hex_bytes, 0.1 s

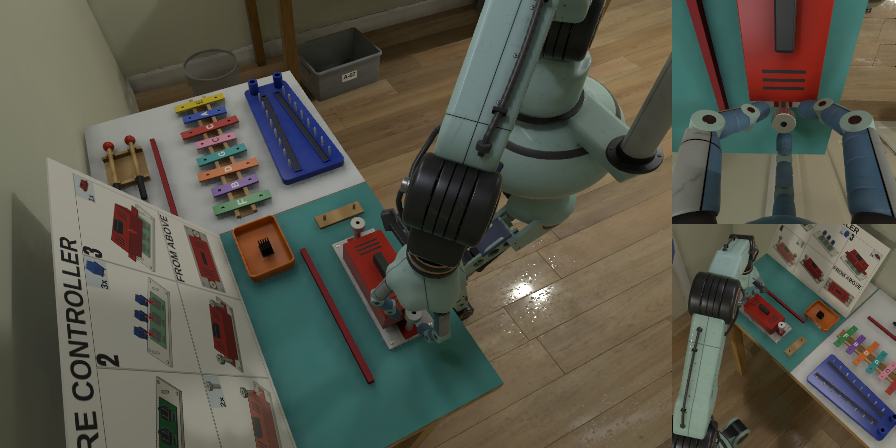R 102 552 249, 0 100 0, 100 0 -6, 34, tips 0 -25 146, 22 12 147, -21 13 146. Camera 1420, -1 81 59, 100 1 0

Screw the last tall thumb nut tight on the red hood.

8097FF8017FF801575C24800800800800800800800800800
